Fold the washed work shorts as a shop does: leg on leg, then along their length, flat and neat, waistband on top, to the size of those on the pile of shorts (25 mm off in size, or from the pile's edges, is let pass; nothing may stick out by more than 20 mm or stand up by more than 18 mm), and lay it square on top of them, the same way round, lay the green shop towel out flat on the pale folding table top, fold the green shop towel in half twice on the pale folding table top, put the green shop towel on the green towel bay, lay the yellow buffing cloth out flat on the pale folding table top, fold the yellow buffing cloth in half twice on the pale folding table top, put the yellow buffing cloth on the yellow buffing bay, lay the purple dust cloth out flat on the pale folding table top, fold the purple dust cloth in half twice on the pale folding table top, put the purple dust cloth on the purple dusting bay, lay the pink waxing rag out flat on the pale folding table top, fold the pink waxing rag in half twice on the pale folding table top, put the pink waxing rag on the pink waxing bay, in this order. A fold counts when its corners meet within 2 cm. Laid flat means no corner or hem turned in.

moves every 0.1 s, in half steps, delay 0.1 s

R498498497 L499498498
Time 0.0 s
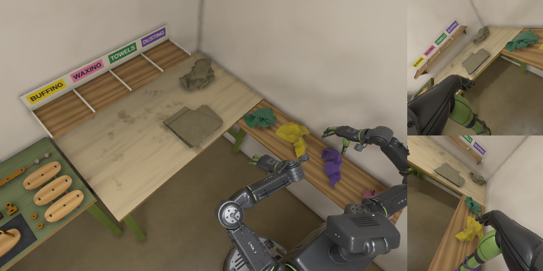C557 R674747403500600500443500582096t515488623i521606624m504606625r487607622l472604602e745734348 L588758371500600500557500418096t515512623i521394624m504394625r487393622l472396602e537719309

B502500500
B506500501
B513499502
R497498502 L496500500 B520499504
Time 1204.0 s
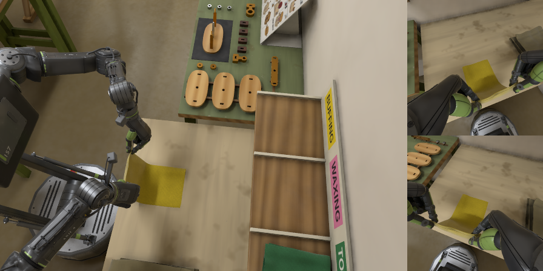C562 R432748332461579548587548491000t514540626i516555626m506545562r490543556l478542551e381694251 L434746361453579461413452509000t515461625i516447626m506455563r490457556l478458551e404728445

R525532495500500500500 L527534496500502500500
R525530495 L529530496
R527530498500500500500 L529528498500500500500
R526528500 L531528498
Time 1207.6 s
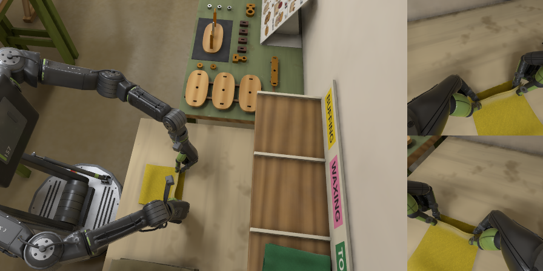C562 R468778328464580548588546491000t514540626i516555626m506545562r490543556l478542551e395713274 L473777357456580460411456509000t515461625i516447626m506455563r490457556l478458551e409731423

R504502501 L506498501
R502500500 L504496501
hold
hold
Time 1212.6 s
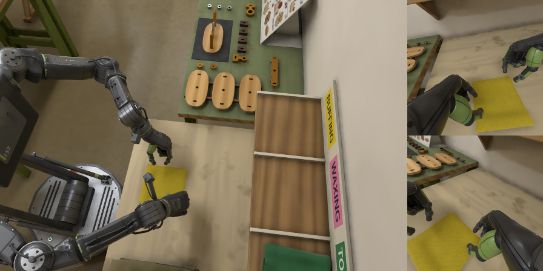C562 R469769329473590534594517530016t515525624i516568625m506543574r490540566l479539559e392710268 L454767361489589455403481487016t515475624i515432626m506457574r490460566l479461559e399738445

R490512515497468506500 L458508494499484508500e499510496
R492512513497468506500 L467510493499484510500
R495510509499466506500 L478510497499482508500
R495510505499470504500 L486512498499482508500
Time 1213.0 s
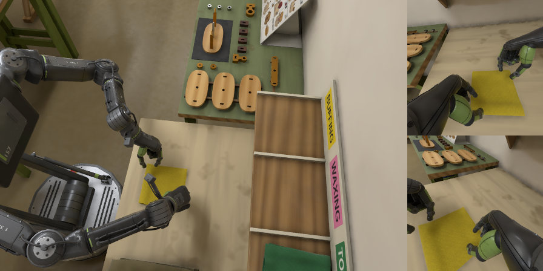C562 R467772332462589525583521552016t515525624i516568625m506543574r490540566l479539559e396714276 L446769359489588453407475475016t515475624i515432626m506457574r490460566l479461559e397741444

R495512503500480502500 L492514499
R496514501 L496516499
R498514500 L498518502
R498514500 L498520500
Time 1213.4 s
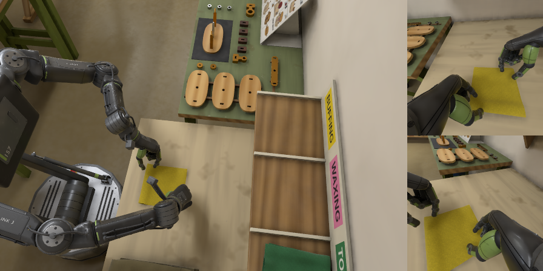C562 R466776332458588520576522561016t515525624i516568625m506543574r490540566l479539559e398716284 L444773359490587452409472469016t515475624i515432626m506457574r490460566l479461559e396743443

R496512499 L500520500
R496512499 L500522500
R496510499 L498518500
R496508499 L498514500
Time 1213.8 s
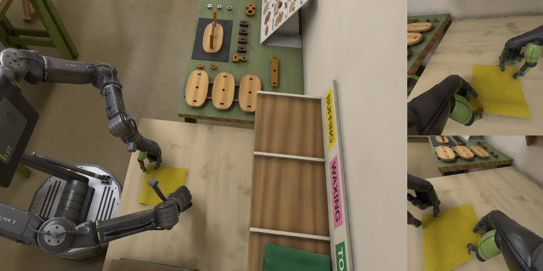C562 R466779332458588520576522561016t515525624i516568625m506543574r490540566l479539559e398718285 L445778359490587452409472469016t515475624i515432626m506457574r490460566l479461559e395745443

L498506500500498500500
hold
hold
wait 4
R496496499
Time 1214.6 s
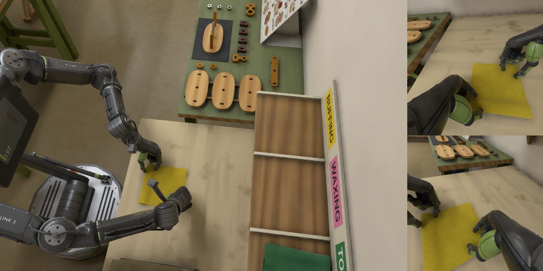C562 R466780332458588520576522561016t515525624i516568625m506543574r490540566l479539559e398719285 L445779359490587452409472468016t515475624i515432626m506457574r490460566l479461559e394746443

hold
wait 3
R498500500 L498500500
R498502500 L498502500
R496504501 L498504500
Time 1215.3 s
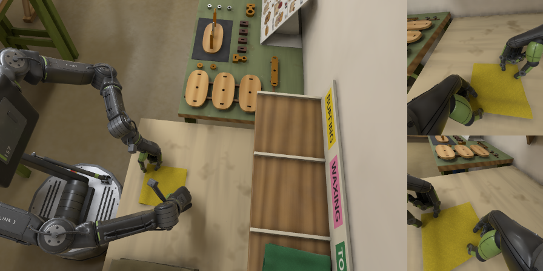C562 R466780332458588520576522561016t515525624i516568625m506543574r490540566l479539559e398719285 L445779359490587452409472468016t515475624i515432626m506457574r490460566l479461559e394746443

R496502501 L498504500
R496504499 L498504500
R490504497500504500500i499500501 L498504502500504500500
R479502493500512500500 L497504508500512500500
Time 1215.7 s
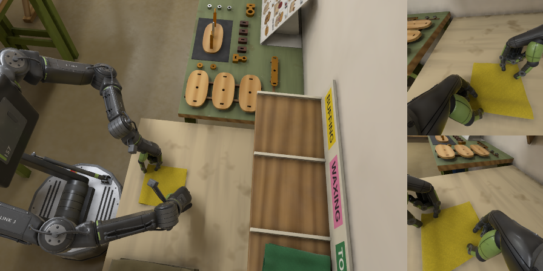C562 R466780332458589520576522561015t515525624i516568625m506543574r490540566l479539559e398719285 L445780359490587452409472468015t515475624i515433626m506457574r490460566l479461559e394746443

R467504489498518502500 L497504510502518500500i499498500
R463504489500520502500 L497502510502520502500
R463504491500520502500 L498502512500520502500
R463504493500520502500i499501500 L498502512500518500500i499496500
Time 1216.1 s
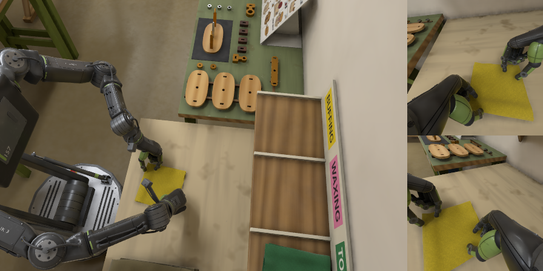C562 R461780331462589526584521550015t515525624i515567626m506543574r490540566l479539559e392719271 L444780361484587454406472481015t515475624i516434625m506457574r490460566l479461559e393745447

R460504494500520502500 L499504510500518500500
R461504492500520502500 L501504508500520500500
R461504492498520502500 L501502508502520502500t500499500
R462504497498520502500 L499502506502520502500t500495499i500501500m500500499r500500499l500500499
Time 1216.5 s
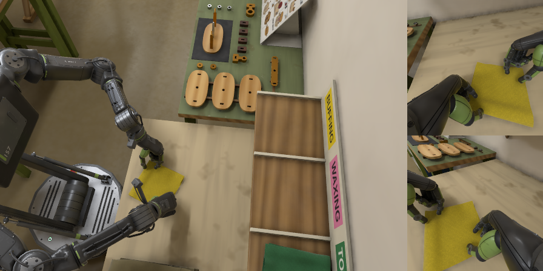C562 R454780330466589531590522537015t515525624i515568625m506543574r490540566l479539559e387718261 L445781363478587456404473494015t515475624i516434624m506457574r490460566l479461559e393743449

R462504499500520502500 L499502506500518500500t501491498i501505499m500500497r500500497l500500497
R460504498500520502500 L501504504500518500500
R458504498500520502500 L500502502500520500500m500500497r500500497l501499497
R460504498500520502500i500501500 L500500500500520500500t499500500m500500497r500500497l501499498
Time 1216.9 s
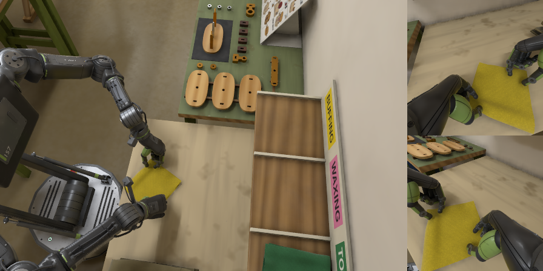C562 R448780329470589535594522525015t515525624i515568625m506543574r490540566l479539559e383716256 L445781364473587460404472506005t516468623i517438623m506456572r490460563l479461557e394742450

R460504500500520502500 L500500500500518500500t499502501i499498501m500500497l500499498
R459504502500520502500 L500500498500518500500t500503501i499497501m500500497r500499498
R459504502500520502500 L500500498500520500500i499496502m500500499r500499499
R461504505500520502500 L498502498500520500500t500502501m500500501r500499501l500501501
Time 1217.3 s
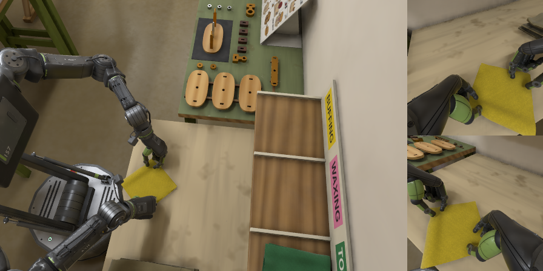C562 R439780330477589540597521509016t515525624i515568625m506543574r490540566l479539559e377716250 L445781363466587464406473521006t515469623i516440623m506456568r490459560l479459554e395740449

R461504505500520502500 L499502496500518500500m500500502r500500502l500501502
R461504507500520502500 L499504494502518500500i499496501m500500503
R461504507500520502500 L497504493502518500500t500499500r500501502l500500502
R462504509500520502500 L497502492500518500500m500500502
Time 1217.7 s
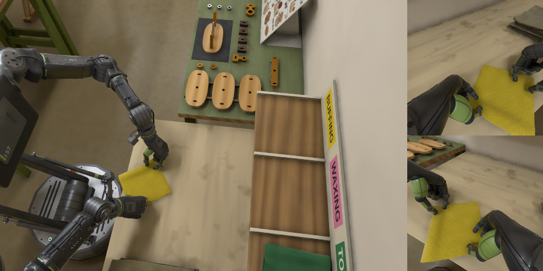C562 R433780331482588543598521497016t515525624i515568625m506543574r490540566l479539559e375717248 L445781363463587469409473533007t515470624i516440624m507457570r490459562l478460556e396740448

R462504511500520502500 L495502491500520502500m500500502r500500502
R462504511498520502500 L495502491500520502500l501500501
R462504511500520502500 L495502489500518500500
R462504513500520502500 L493502489500518500500t500501500
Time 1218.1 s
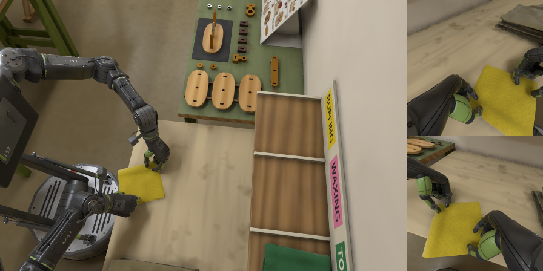C562 R426780333489589545596521482015t515525624i515568625m506543574r490540566l479539559e373720247 L445781361458587475415472545006t515470624i516440624m507457572r490459564l479460557e398739446

R464504513500520502500i499500501 L492502489500520500500
R464504515500520502500 L492504489502520500500
R472504512500516502500 L493504489502514500500
R483506506 L495502493500508500500m500500501l500500501
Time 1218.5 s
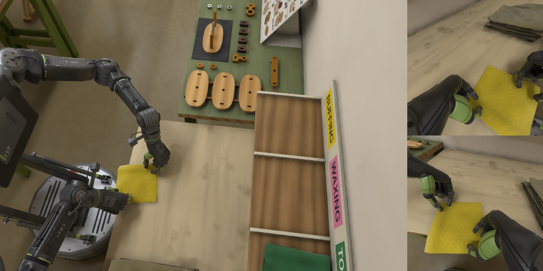C562 R420780335496588546592521468015t515525624i515568626m506543574r490540566l479539559e373724249 L444781359455587481422473557007t515470624i516440624m507457572r490459564l479460558e400739443

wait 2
Ri499501499
hold
R496496501 L498494502
R496470501 L497470504
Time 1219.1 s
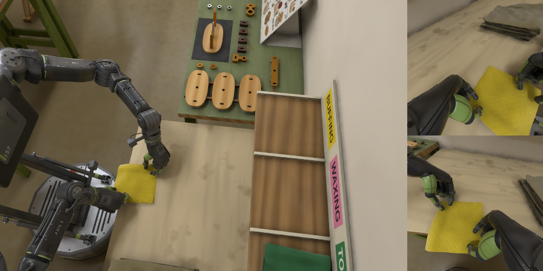C562 R418780336497589546591521465015t515525624i515567625m506543574r490540566l479539559e373725250 L444781359455587482424473560007t515471624i516440624m507457573r490459564l479460559e400738442

R496454501 L497454506
R498466502i500500501 L497466504t500504501i500495501m500500501r500500502l500501501
R498488502 L498488502t500504500
hold
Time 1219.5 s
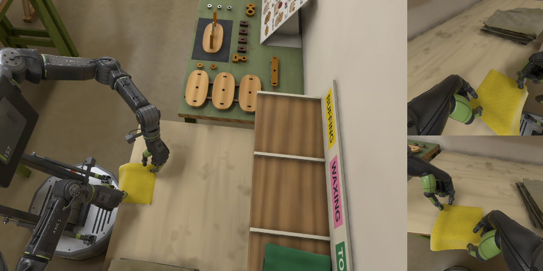C562 R418774336496589546591522465016t515525624i515569626m506543574r490540566l479539559e374723249 L443775359455587483424473559012t515472625i516434625m507457574r490459565l479461559e401736443

Ri500499499
Li499500500
hold
hold
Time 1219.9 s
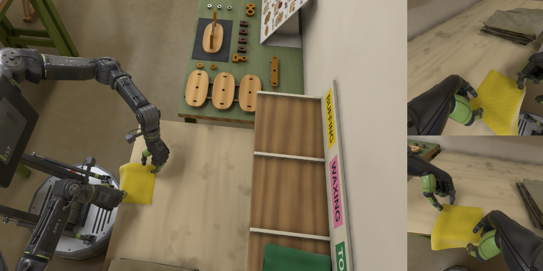C562 R418774336496589546591522465015t515525624i515567625m506543574r490540566l479539559e374723249 L443775359454587483424472559015t515474624i515432626m507457574r490459566l479461560e401736443

R500498502
hold
hold
R498494498499498496500t500497500i500504500 L495492505499496496500t500502501i500498500
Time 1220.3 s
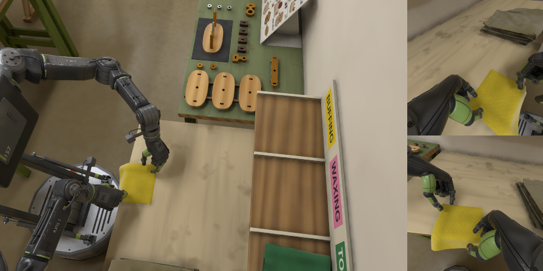C562 R418774336496589546591522465015t515525624i515567625m506543574r490540566l479539559e374723249 L443775359454587482424473559015t515474624i515432626m507457574r490459566l479461560e401736443

R496488497497496490500t500485500i500516500 L490484511495494491500t500514501i500486500
R492484497494494485500t500478500i500523500 L486478516494492485500t500523500i500477500
R491482495493492481500i500518500 L481478518493490481500
R491480495493490479500 L477478521489490478500
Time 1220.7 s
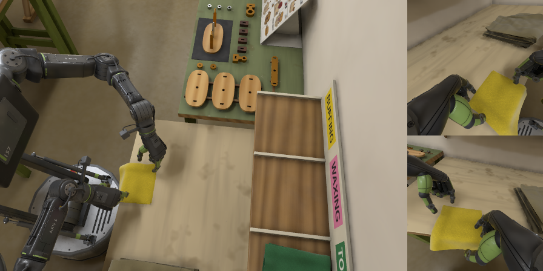C562 R417772335502590544594513468041t515508624i515586625m506543574r490540566l479539559e373722249 L442772361463590478420481556041t515491625i515414626m507457574r490459566l479461560e399736448

R489480494493490477500e490494488 L475476521487488476500
R489480494492490475500 L473476520489488476500t500501500
R489480494492490475500 L471478516489488476500
R486484496492490475500 L474480514487488476500
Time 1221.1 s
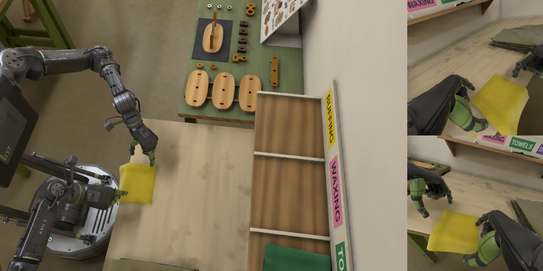C562 R416767334517591538597492476049t515502624i515591625m506543574r490540566l479539559e370722246 L437767366484593466413503549050t515498624i515409626m507457574r490459566l479461560e389738461

R486486496493490475500 L472484512487488476500
R486490496493488475500 L472488510489488476500
R488492496492488475500 L471490508489488476500
R488496498492490475500 L469492506488488474500
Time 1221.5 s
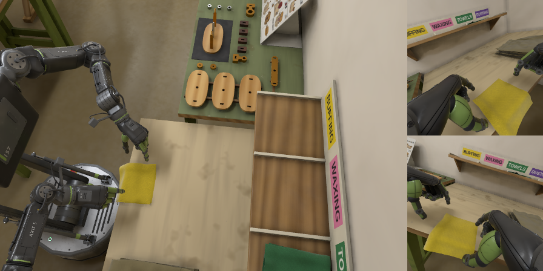C562 R414765333529589536595475484049t515502624i515591625m506543574r490540566l479539559e367723244 L433764367502591459411520541050t515498624i515409626m507457574r490459566l479461560e382741466

R488498500493490475500e486510496 L467496503490488474500
R488500500493492475500 L464500499492490475500
R488500502496494473500 L462502495492492473500
R485502506496496473500 L459502490494494471500e438538495
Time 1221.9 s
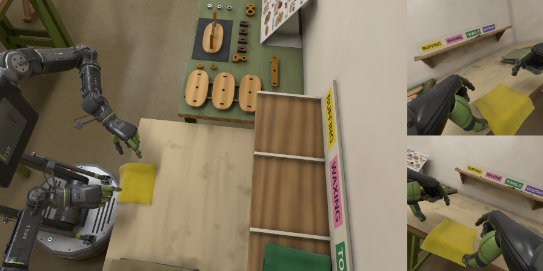C562 R412765333543584533590457492049t515502624i515591625m506543574r490540566l479539559e364726243 L426763368523585453414540531050t515498624i515409626m507457574r490459566l479461560e370748469

R483502508498496473500 L457502490494494471500
R483502508498494473500 L455504488494492471500
R483504508498494473500 L456508486494492471500
R485504508496494471500 L460506484494492471500
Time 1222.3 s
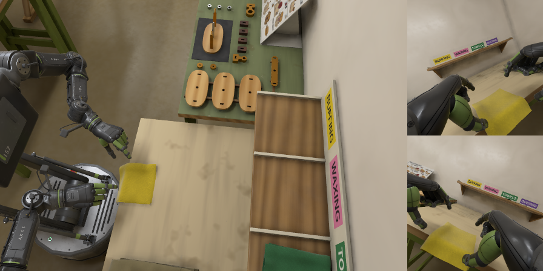C562 R409765334558574533580440496049t515502624i515591625m506543574r490540566l479539559e360732243 L418764365542576451423559525050t515498624i515409626m507457574r490459566l479461560e356757467

R485506506496494471500 L464506485494492471500e415538470
R487506506498494471500 L469508488492492471500
R491506505498496473500e497516508 L477512491494494473500
R495512503497496481500 L487514494495494477500
